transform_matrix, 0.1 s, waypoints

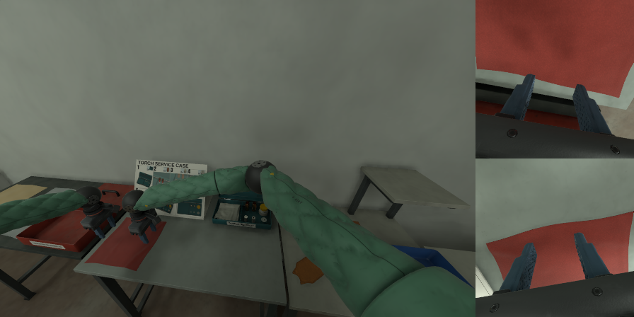R 630 382 61, 0 -1 -100, -98 18 0, 50. L 666 592 58, 0 0 -100, -98 18 0, 51. Camera 154 7 723, 87 -4 -49, -4 -100 1
right matrix: -0.179 -0.984 -0.001 0.630 -0.984 0.179 -0.006 0.382 0.006 0.000 -1.000 0.061; gripper: 0.050
left matrix: -0.179 -0.984 -0.001 0.666 -0.984 0.179 0.003 0.592 -0.002 0.002 -1.000 0.058; gripper: 0.051

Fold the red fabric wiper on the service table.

right matrix: -0.177 -0.983 0.052 0.630 -0.984 0.177 -0.009 0.390 0.000 -0.053 -0.999 0.045
left matrix: -0.179 -0.984 0.015 0.667 -0.984 0.179 -0.002 0.594 0.000 -0.015 -1.000 0.043
